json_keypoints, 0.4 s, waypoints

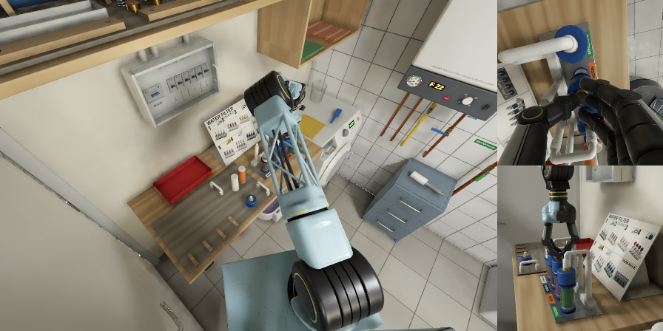R 883 -205 186, 0 0 -100, -94 -35 0, 8, tips 0 -13 175, 30 7 177, 0 18 179, -30 8 177. Camera 14 189 1045, 61 -12 -78, -19 -98 0
{"arm": {"points": [882.4, -204.5, 306.2, 895.5, -200.1, 186.3, 869.7, -209.7, 186.2], "thumb": [0.0, -12.7, 175.3], "index": [30.3, 7.3, 177.0], "middle": [0.0, 18.2, 178.7], "ring": [-30.3, 7.8, 176.9]}}

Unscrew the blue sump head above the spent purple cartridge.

{"arm": {"points": [884.0, -202.3, 306.4, 891.3, -196.9, 186.4, 875.1, -208.6, 186.5], "thumb": [0.0, 8.8, 164.8], "index": [30.3, -1.9, 172.4], "middle": [0.0, 0.9, 171.7], "ring": [-30.3, -1.2, 172.3]}}
